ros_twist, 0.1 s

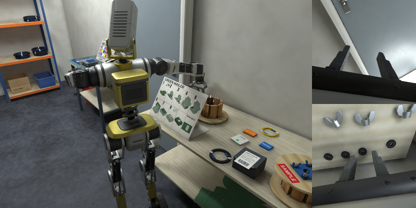R 295 -728 836, 7 -23 -97, 95 30 0, 36. L 406 -205 1205, 50 -87 0, 71 41 57, 62. Base. Camera -1095 320 1620, 81 -37 -46, -42 -91 -2

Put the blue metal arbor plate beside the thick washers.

right_twist: {linear: {x: 0.004, y: 0.113, z: 0.089}, angular: {x: -0.03, y: 0.00, z: 0.00}}
right_gripper: {position: 0.054}
left_twist: {linear: {x: 0.000, y: 0.000, z: 0.000}, angular: {x: 0.00, y: 0.00, z: 0.00}}
left_gripper: {position: 0.062}
cmd_vel: {linear: {x: 0.000, y: 0.000}, angular: {z: 0.00}}
